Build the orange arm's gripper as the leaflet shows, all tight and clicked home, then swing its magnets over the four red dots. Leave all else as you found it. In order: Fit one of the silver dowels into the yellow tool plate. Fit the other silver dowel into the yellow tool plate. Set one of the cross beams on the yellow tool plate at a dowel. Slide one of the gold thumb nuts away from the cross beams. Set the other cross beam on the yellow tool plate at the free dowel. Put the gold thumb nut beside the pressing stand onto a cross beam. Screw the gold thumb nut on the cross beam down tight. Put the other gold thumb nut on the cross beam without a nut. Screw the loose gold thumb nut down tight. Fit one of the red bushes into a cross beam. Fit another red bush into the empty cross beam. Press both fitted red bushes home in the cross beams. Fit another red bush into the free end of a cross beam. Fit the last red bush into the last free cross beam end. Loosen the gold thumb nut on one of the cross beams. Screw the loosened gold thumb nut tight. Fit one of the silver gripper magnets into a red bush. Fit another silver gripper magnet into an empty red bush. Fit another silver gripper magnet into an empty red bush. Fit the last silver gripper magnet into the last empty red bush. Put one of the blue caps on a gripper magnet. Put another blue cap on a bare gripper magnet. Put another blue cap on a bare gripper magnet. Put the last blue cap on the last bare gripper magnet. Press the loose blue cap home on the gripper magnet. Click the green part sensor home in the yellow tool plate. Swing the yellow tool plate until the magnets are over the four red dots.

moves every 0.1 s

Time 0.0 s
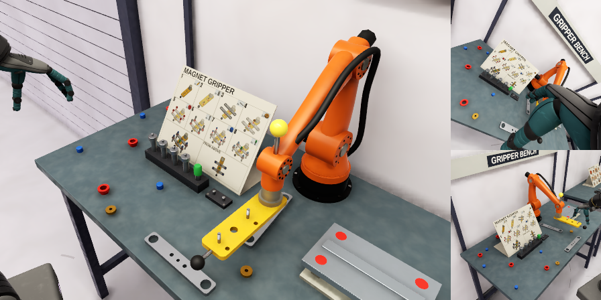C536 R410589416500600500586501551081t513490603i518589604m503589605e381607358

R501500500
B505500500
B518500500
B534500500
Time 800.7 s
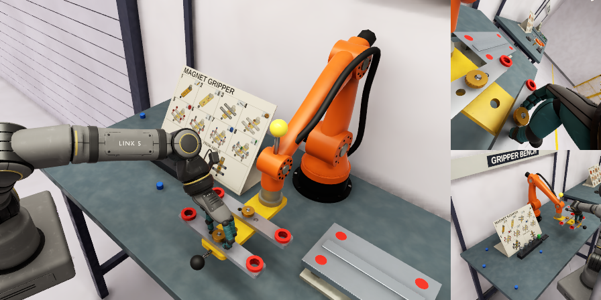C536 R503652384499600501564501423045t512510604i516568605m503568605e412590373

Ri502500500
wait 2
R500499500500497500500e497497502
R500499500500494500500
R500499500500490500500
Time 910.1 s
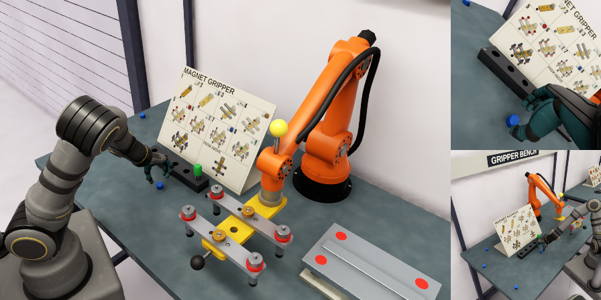C536 R453684465499600499574501567038t513514604i518564605m503565605e445586387

hold
hold
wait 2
R500500500
Re504503499
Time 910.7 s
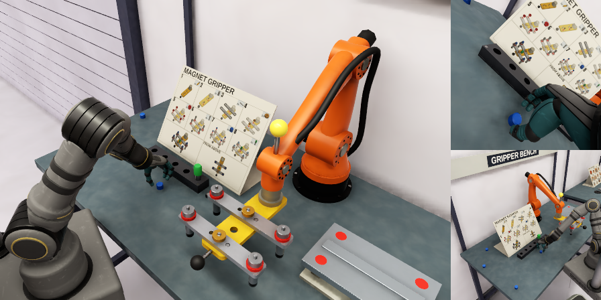C536 R453685465499600499574501567038t513514604i518564605m503565605e447587387

R501502500
R502504500e511508499
R502507499
R501509499e515512501
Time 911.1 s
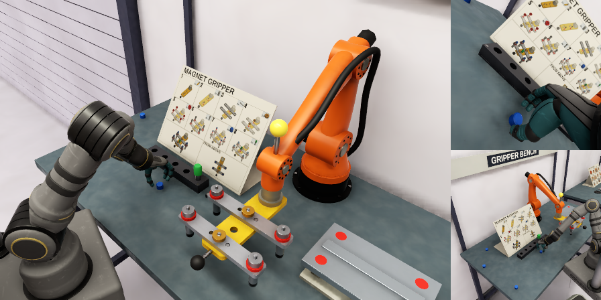C536 R453687466499600499574501567038t513514604i518564605m503565605e449589387

R500509499
R500508500e515513501
R501506500e513512499
R501504500
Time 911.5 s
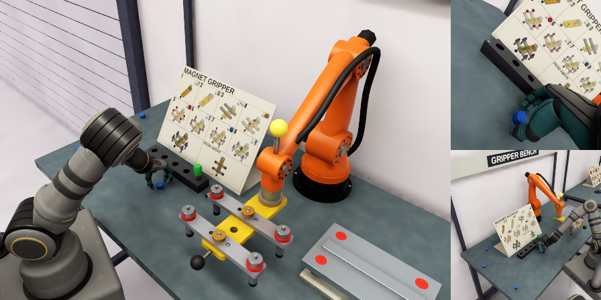C536 R453690465499600499574501567038t513514604i518564605m503565605e454592387

R501503499e508507498
R501501499
hold
hold
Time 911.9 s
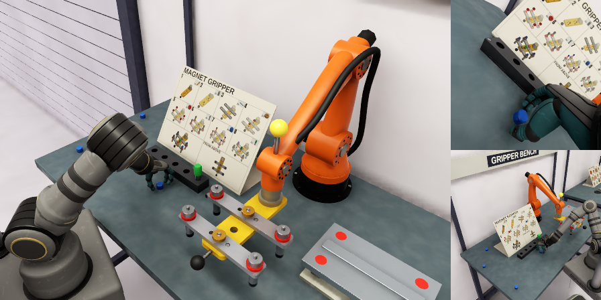C536 R453690465499600499574501567038t513514604i518564605m503565605e456594387

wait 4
R501499499
hold
hold
hold
Rt500503500i500498500m500497500
Rt500505500i500496500m500495500
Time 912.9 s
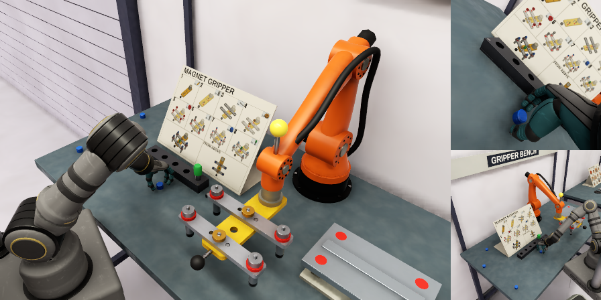C536 R453690465499600499574501567036t513515604i518564605m503564605e456594387

Rm500495500
Rt500504500i500496500m500495500
Rt500503500i500496500m500495500
Rt500503500i500496500m500495500
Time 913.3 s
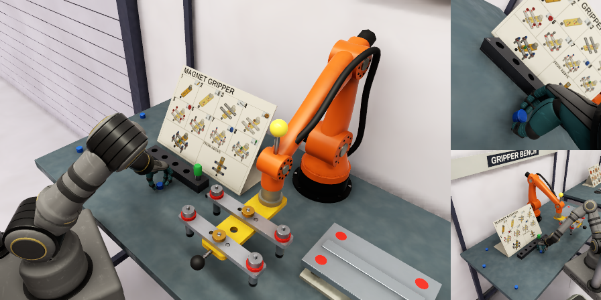C536 R453690465499600499574501567026t513519604i518558605m503557605e456594387

Rt500503500i500496500m500495500
Rt500503500i500496500m500495500
Rt500503500i500496500m500495500
Rt500504500i500496500m500495500
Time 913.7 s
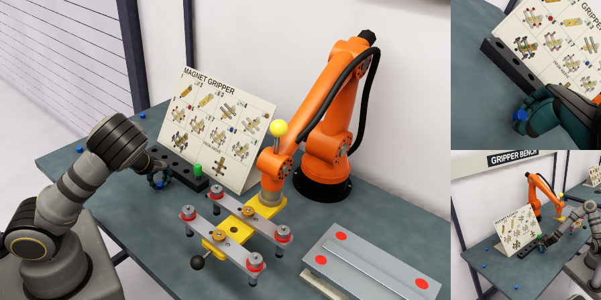C536 R453690465499600499574501567019t513522604i518554605m503552605e456594387

Ri500496500m500495500
Rt499500500i500499500m500499499
Rt500504499i500499499m500499499
Rt500509498i499497499m500498499
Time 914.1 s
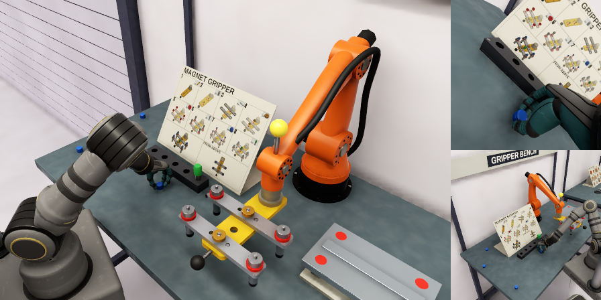C536 R453690465499600499574501567017t513522604i518553605m503551605e456594387

Rt501511498i499496499m500497499
Ri499495499m500496499
Ri500493498m500495498
hold
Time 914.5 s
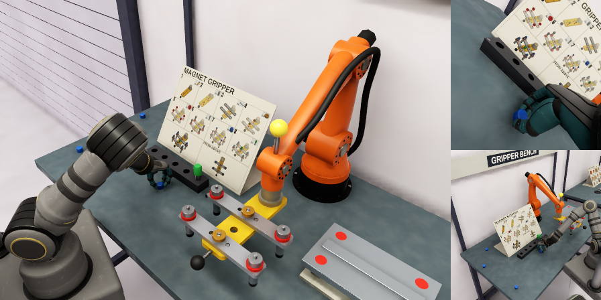C536 R453690465499600499574501567015t513524605i518553605m503551606e456594387

hold
Rt500509497
hold
hold
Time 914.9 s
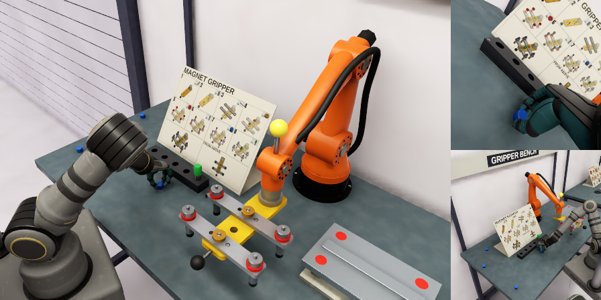C536 R453690465499600499574501567015t513524604i518552605m503550605e456594387

R500492499
R500484499
R501472498
R504464496
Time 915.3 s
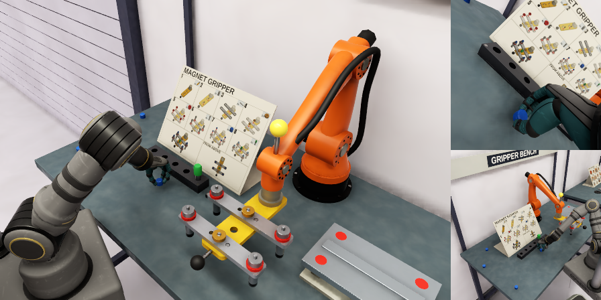C536 R453684465499600500574501567015t513524604i518552605m503550605e454592384

R509457489500501500500
R514455482500502500500
R519454475500503500500e482488454
R522453472500503500500
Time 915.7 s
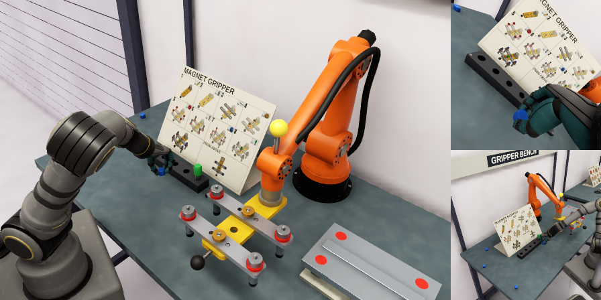C536 R458670459499600500575501566015t513524604i518552605m503550605e446585373

R523453470500503500500e498507448
R523454469499504500500
R522454469499504500500e502517453
R522455469499504500500
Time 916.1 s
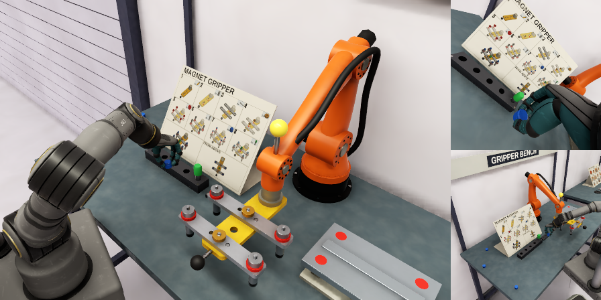C536 R465654449499600500578501563015t513524604i518552605m503550605e446588356

R523456469500504500500
R525460469500504500500e498517467
R527467466500505500500
R529475463499506500500
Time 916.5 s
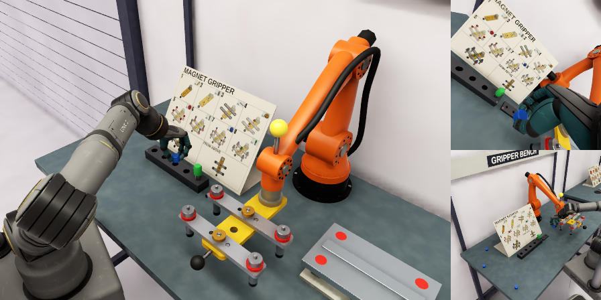C536 R473641439499600500581500559015t513524604i518552605m503550605e445594344

R531482459499507500500e493517472
R533486456499507500500
R535489455500507500500
R536490455500507500500e490516477
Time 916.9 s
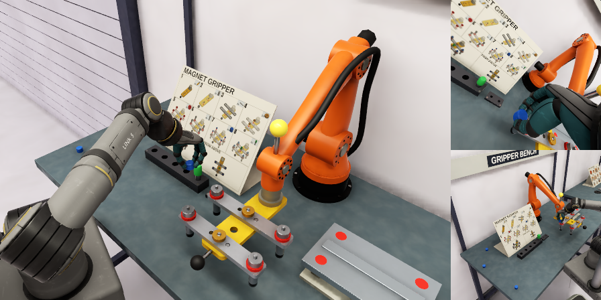C536 R483637426499600500585501553015t513524604i518552605m503550605e442599334

R535491455500507500500
R536493454499507500500e492515482
R538495454499507500500
R541498456499507500500e496513488
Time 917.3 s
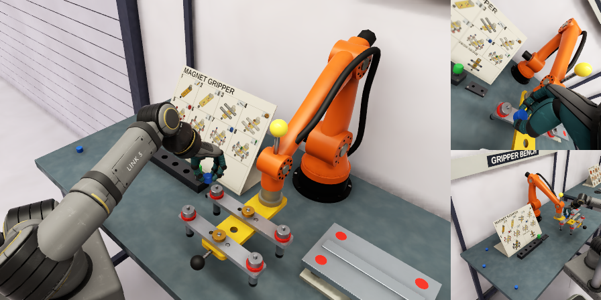C536 R496634409499600500589501545015t513524604i518552605m503550605e439604328

R542499458499507500500
R543501460499507500500
R544501461500507499500e503507497
R545501462500507499500
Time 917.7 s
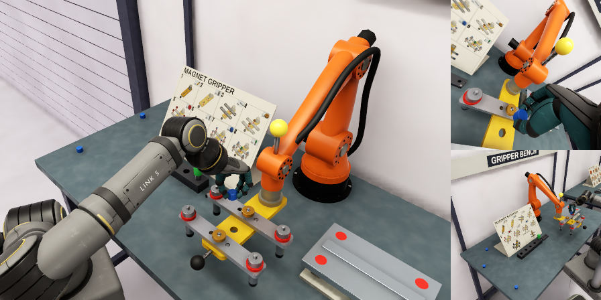C536 R511634396499600500592501538015t513524604i518552605m503550605e439607326

R546503467500507499500
R547505474499506500500e517506507
R551506482499506499500
R553507489500505499500
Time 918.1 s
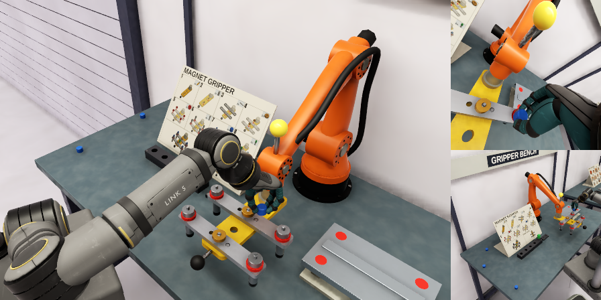C536 R524636388499600500595501532015t513524604i518552605m503550605e444609327

R546511493500504499500
R532515496
R517516497
R507515499500501499500
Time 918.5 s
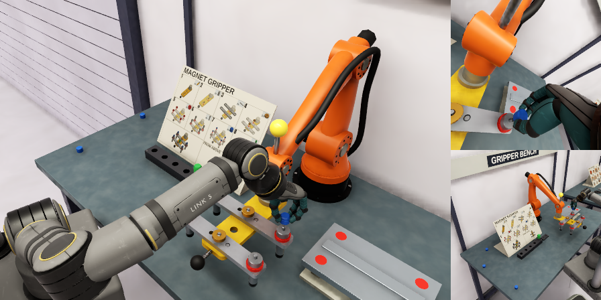C536 R537641385499600500596501529014t513524604i518552605m503550605e451611332

R503510500
R501505501
hold
R500500501
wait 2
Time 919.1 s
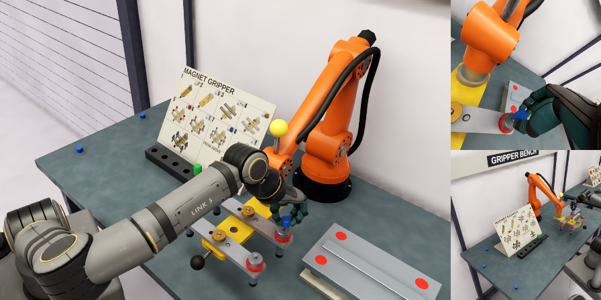C536 R538643386500600500596500528014t513524604i518552605m503550605e451612331

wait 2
R500500500501500501500
R500500500502500501500
R499501500503500501500
R499501499504500501500
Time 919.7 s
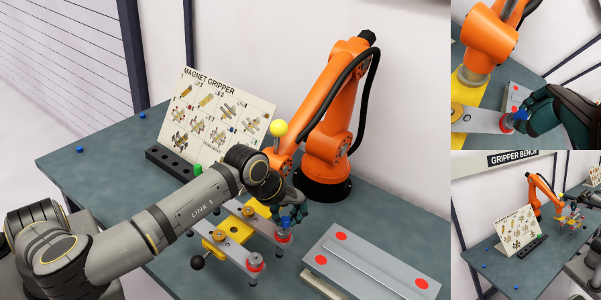C536 R537643386499600502596501528014t513524604i518552605m503550605e451612331

R499501499505500501500
R499501499505500501500
R499501499505500501500
Re497499498
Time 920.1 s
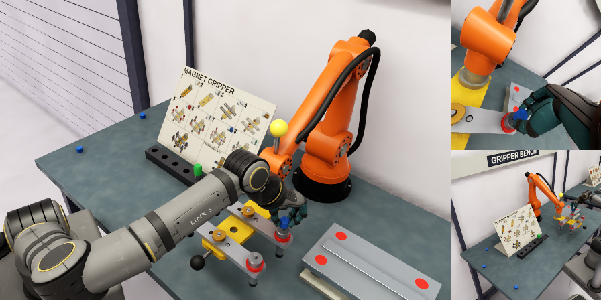C536 R537643385498600508596500528014t513524604i518552605m503550605e450614330

R500502500
hold
R501502501
hold
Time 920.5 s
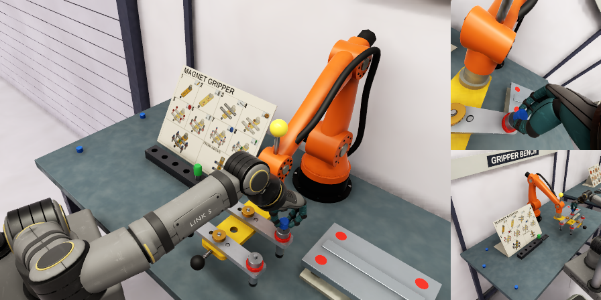C536 R537644385497600508596500529014t513524604i518552605m503550605e450613329

hold
hold
Rt502509498
hold
hold
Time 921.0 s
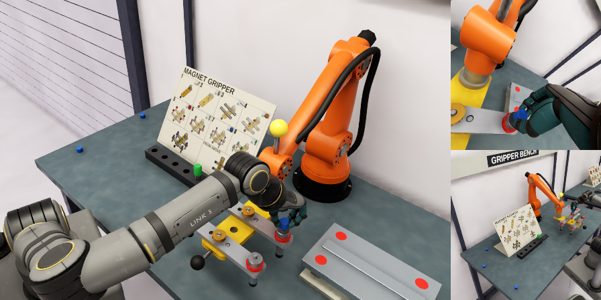C536 R537644385497600508596500529014t514524604i518552605m503550605e450613329

hold
hold
R500500501
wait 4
R501501500
R501502500
